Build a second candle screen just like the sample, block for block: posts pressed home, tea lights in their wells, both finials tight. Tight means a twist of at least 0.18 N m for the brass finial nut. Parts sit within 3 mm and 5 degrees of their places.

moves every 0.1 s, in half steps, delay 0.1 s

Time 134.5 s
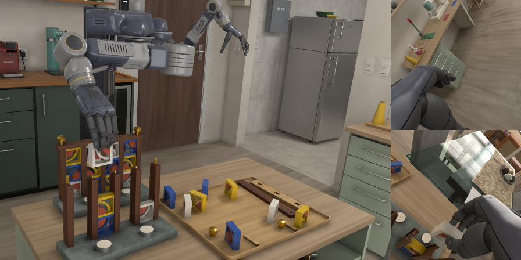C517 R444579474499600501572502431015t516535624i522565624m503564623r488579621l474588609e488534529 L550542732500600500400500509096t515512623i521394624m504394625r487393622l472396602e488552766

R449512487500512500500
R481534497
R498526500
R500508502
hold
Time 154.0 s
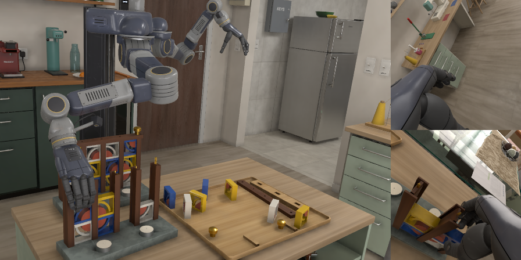C517 R436618471500600504564503423038t516521625i522574625m503575625r488587621l474592608e478552525 L550542732500600500400500509096t515512623i521394624m504394625r487393622l472396602e488552766

Ri499501500r500495500l499495501
Rr500494500l499494501
Rr499494500l499494500
Rr499494500
Rl500495500
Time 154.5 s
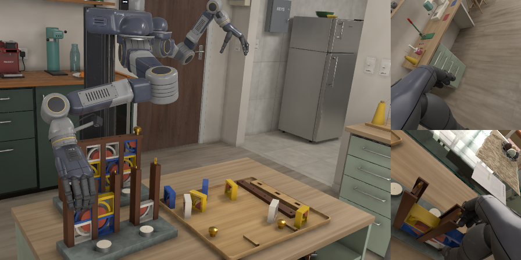C517 R436618471500600504564503423044t515517625i521576626m503576626r488582621l473585609e478552525 L550542732500600500400500509096t515512623i521394624m504394625r487393622l472396602e488552766

R498484502l500496500
R496460501
R498438500l500498500
R500422500e510458498
R503416506502502500500e512452500
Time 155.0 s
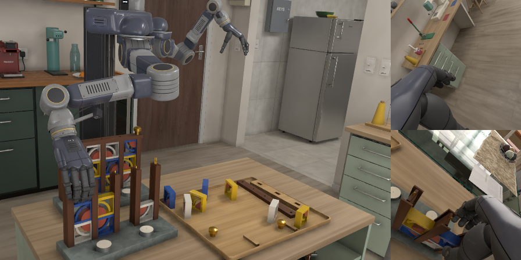C517 R435610471500600503564503423044t515517625i521576626m503576626r487577621l472579609e479549525 L550542732500600500400500509096t515512623i521394624m504394625r487393622l472396602e488552766

R510418512502506500500e521454506
R527434526500516500500
R553460543500528498500
R567476555500534498500
R570482559500536500500
